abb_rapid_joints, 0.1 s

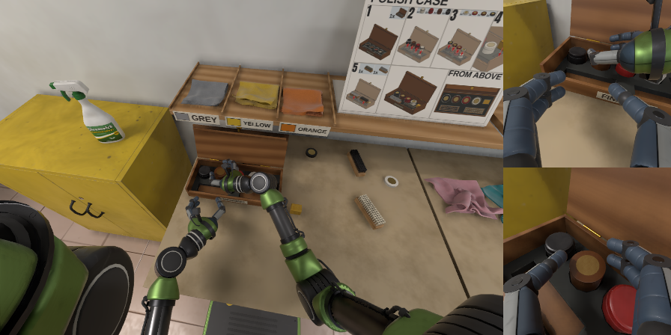R joints -33 11 95 54 -65 41, 559 208 874, 68 62 -39, 71 -69 16, 52, tips 0 -35 146, 12 34 147, -12 34 147. L joints 9 -46 138 65 -41 33, 403 214 890, 92 21 -33, 22 -98 1, 56, tips 0 37 145, 12 -36 147, -12 -36 147. Torso joints 534. Base. Camera 104 11 1531, 59 9 -80, 14 -99 0
T_ROB_R: MoveAbsJ [-32.9,10.8,95.2,53.6,-65.1,40.6], vmax, fine, tool0;
T_ROB_R: g_MoveTo 51.9;
T_ROB_R: Set_thumb [0.0,-35.4,145.6];
T_ROB_R: Set_index [11.5,33.6,147.0];
T_ROB_R: Set_middle [-11.5,33.6,146.8];
T_ROB_L: MoveAbsJ [8.9,-45.7,137.9,65.2,-40.9,33.4], vmax, fine, tool0;
T_ROB_L: g_MoveTo 56.0;
T_ROB_L: Set_thumb [0.0,37.2,145.4];
T_ROB_L: Set_index [11.5,-35.6,146.6];
T_ROB_L: Set_middle [-11.5,-36.3,146.6];
Set_torso [534.0];
Set_base [0.0,0.0,0.0];

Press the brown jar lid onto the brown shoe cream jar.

T_ROB_R: MoveAbsJ [-32.6,10.7,94.9,53.8,-65.0,40.1], vmax, fine, tool0;
T_ROB_R: g_MoveTo 57.5;
T_ROB_R: Set_thumb [0.0,-37.7,145.6];
T_ROB_R: Set_index [11.5,36.1,147.0];
T_ROB_R: Set_middle [-11.5,37.2,146.6];
T_ROB_L: g_MoveTo 55.6;
T_ROB_L: Set_thumb [0.0,36.6,145.4];
T_ROB_L: Set_index [11.5,-35.5,146.5];
T_ROB_L: Set_middle [-11.5,-36.8,146.4];
Set_base [0.0,0.1,0.0];
